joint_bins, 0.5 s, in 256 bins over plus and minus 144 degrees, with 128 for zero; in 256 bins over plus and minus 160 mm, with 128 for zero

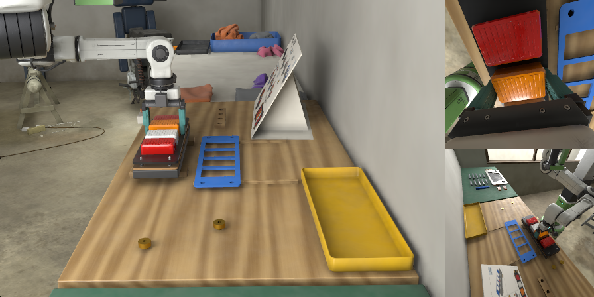R joints -124 76 95 102 -75 -88 101, 480 412 74, 0 0 -100, 98 18 0, 90. Torso joints 472. Base. Camera 937 -939 533, -20 92 -35, 98 20 -3

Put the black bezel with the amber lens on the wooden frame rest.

128 130 126 129 125 127 128 217 128 128 128 128
